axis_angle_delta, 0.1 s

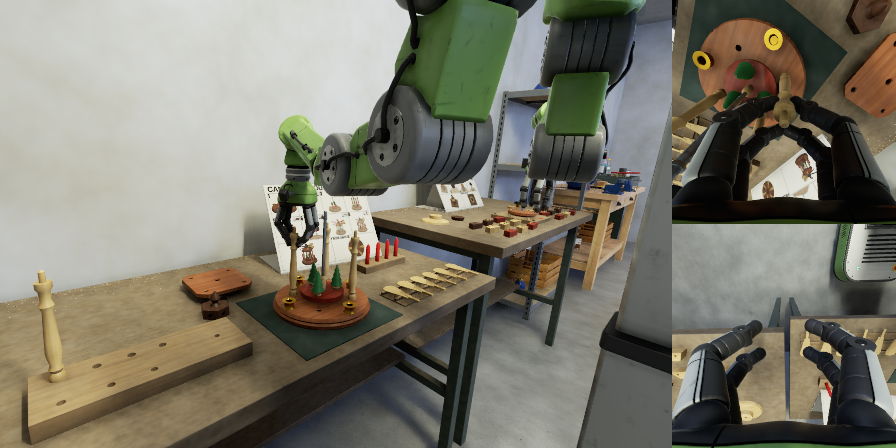R 242 -630 1020, 0 0 -100, 0 100 0, 46, tips 18 -31 147, 18 31 146, -18 31 146, -18 -31 146. L 561 30 929, 0 -1 -100, 87 49 -1, 8, tips 18 12 146, 18 -12 146, -18 -6 144, -18 6 144. Base. Camera -99 512 1160, 71 -66 -22, -67 -74 5

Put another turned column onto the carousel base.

right position: 0.0 0.0 0.0; gripper: 4.7; thumb: 0.0 -0.1 0.0; index: 0.0 0.0 0.0; middle: 0.0 0.0 0.0; ring: 0.0 0.0 0.0
left position: 0.0 0.0 -0.6; gripper: 0.0; thumb: 0.0 -1.0 -0.4; index: 0.0 1.3 -0.5; middle: 0.0 0.7 -0.3; ring: 0.0 -0.6 -0.3
base: 0.0 0.0 0.0
